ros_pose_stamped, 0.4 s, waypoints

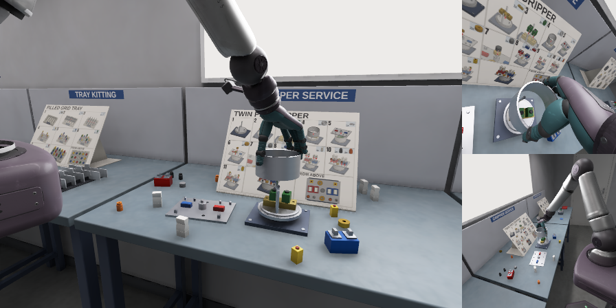R 573 -183 165, 0 0 -100, 97 -26 0, 96, tips 15 -11 123, 22 112 121, 4 109 125, -13 105 122, -28 102 104. Base. Camera 35 -445 311, 78 58 -23, 60 -80 1
pose: {position: {x: 0.5732, y: -0.1832, z: 0.1648}, orientation: {x: -0.793, y: -0.609, z: -0.001, w: 0.002}}
gripper: {position: 0.0960}
thumb: {thumb_x: 0.0150, thumb_y: -0.0105, thumb_z: 0.1230}
index: {index_x: 0.0216, index_y: 0.1115, index_z: 0.1207}
middle: {middle_x: 0.0039, middle_y: 0.1092, middle_z: 0.1248}
ring: {ring_x: -0.0125, ring_y: 0.1046, ring_z: 0.1215}
little: {little_x: -0.0282, little_y: 0.1021, little_z: 0.1036}
base: {forward: 0.0000, left: 0.0000, turn_left: 0.000}

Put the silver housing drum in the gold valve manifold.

pose: {position: {x: 0.5748, y: -0.1971, z: 0.1600}, orientation: {x: -0.794, y: -0.608, z: -0.002, w: 0.000}}
gripper: {position: 0.0905}
thumb: {thumb_x: 0.0127, thumb_y: 0.0061, thumb_z: 0.1250}
index: {index_x: 0.0201, index_y: 0.0969, index_z: 0.1254}
middle: {middle_x: 0.0050, middle_y: 0.0937, middle_z: 0.1265}
ring: {ring_x: -0.0116, ring_y: 0.1011, ring_z: 0.1223}
little: {little_x: -0.0283, little_y: 0.1033, little_z: 0.1032}
base: {forward: 0.0000, left: -0.0001, turn_left: 0.000}
